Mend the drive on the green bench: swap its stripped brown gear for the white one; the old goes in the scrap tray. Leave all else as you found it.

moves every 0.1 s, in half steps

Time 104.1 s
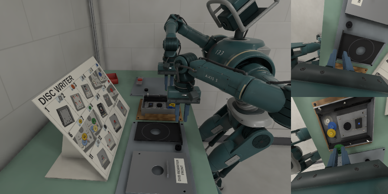C527 R528593458500600501400500508012e541522528 L533595392500600500400500508019e584551338

R513498467
R504500486
hold
hold
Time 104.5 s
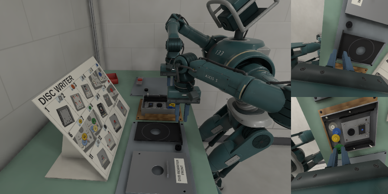C527 R530592452500600500400500508012e542521524 L533595392500600500400500508019e584551338

hold
hold
R502518501 L500520500
R502538501 L500540500
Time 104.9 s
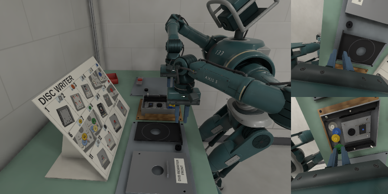C527 R530594452500600500400500508012e541521524 L532597392500600500400500508019e584552338

R500552500 L500548500
R499552502 L500544500
R499544502 L502536501
R500532500 L502528501
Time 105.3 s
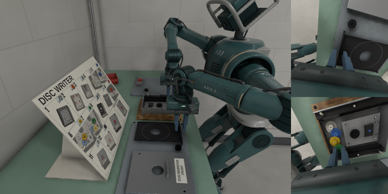C527 R530605453500600500400500508012e539526523 L533607392500600500400500508019e585554338

R500524500 L500514500
R500518500
R500510500
hold
hold
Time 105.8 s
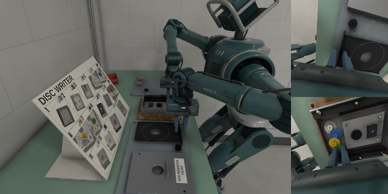C527 R531608453500600500400500508012e538527522 L533608392500600500400500508019e585555338

R500502500500500500510 L500500500500500500481
hold
hold
hold
